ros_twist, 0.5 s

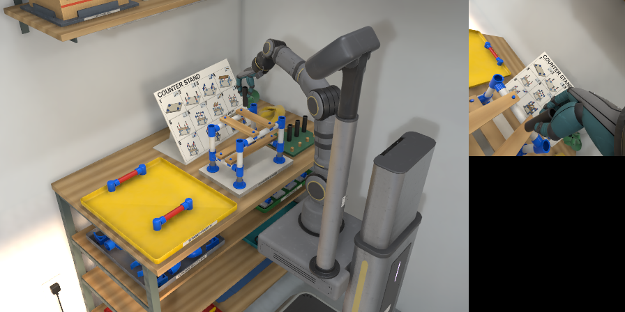R 492 -108 297, 0 0 -100, 99 12 0, 12, tips 13 27 105, 18 52 106, 3 50 105. Base. Camera -541 1062 1097, 56 -60 -57, -73 -68 0

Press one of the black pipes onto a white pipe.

twist: {linear: {x: 0.047, y: 0.196, z: -0.041}, angular: {x: 0.00, y: 0.00, z: 0.00}}
gripper: {position: 0.000}
thumb: {thumb_x: 0.000, thumb_y: 0.000, thumb_z: 0.000}
index: {index_x: 0.000, index_y: 0.000, index_z: 0.000}
middle: {middle_x: 0.000, middle_y: 0.000, middle_z: 0.000}
cmd_vel: {linear: {x: 0.000, y: 0.000}, angular: {z: 0.000}}
